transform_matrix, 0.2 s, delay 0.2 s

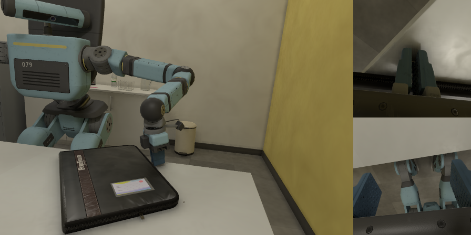R 589 31 287, 0 0 -100, 0 -100 0, 94. L 482 674 18, -8 14 -99, 82 57 1, 6. Camera 1188 813 337, -97 -12 -23, -14 99 7
right matrix: 1.000 -0.001 0.000 0.589 -0.001 -1.000 0.001 0.031 0.000 -0.001 -1.000 0.287; gripper: 0.094
left matrix: -0.566 0.820 -0.084 0.482 0.808 0.573 0.136 0.674 0.160 0.009 -0.987 0.018; gripper: 0.006

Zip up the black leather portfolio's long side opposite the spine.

right matrix: 1.000 -0.001 0.000 0.589 -0.001 -1.000 0.000 0.031 0.000 0.000 -1.000 0.287
left matrix: -0.562 0.819 -0.111 0.445 0.803 0.573 0.162 0.649 0.196 0.002 -0.981 0.015; gripper: 0.000
